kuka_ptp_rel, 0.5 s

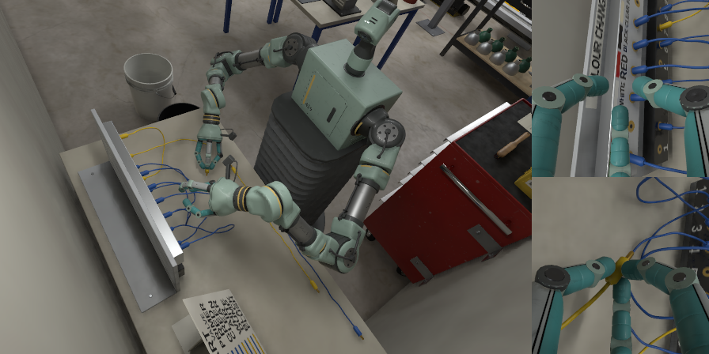R joints 25 48 -40 127 75 -66 76, 446 -109 73, 41 65 -63, 90 -20 39, 10, tips 0 -14 146, 8 5 144, -12 9 146. L joints 60 32 -36 106 92 -82 93, 610 72 295, 53 -69 -50, -85 -42 -32, 27, tips 0 22 146, 19 -10 147, -18 -11 146. Torso joints 361. Base. Camera 786 430 1018, -44 -35 -83, -81 55 20

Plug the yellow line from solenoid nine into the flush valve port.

R: PTP_REL {A1 10.02, A2 -4.87, A3 0.09, A4 2.49, A5 -5.47, A6 -17.92, A7 29.72}
R: GRIP(6.0)
L: PTP_REL {A1 0.06, A2 0.02, A3 -0.01, A4 0.05, A5 0.03, A6 -0.04, A7 0.08}
L: GRIP(26.9)
